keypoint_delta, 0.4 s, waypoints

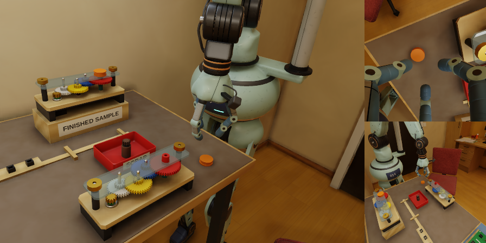R 93 344 604, 0 100 0, -99 0 11, 45, tips 0 -30 146, 26 15 146, -27 16 146. Base. Camera 452, 5 48 88, 100 -10 0

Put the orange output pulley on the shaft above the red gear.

R514561512504501526498501479t500500501i500500500m500499501 B500500500
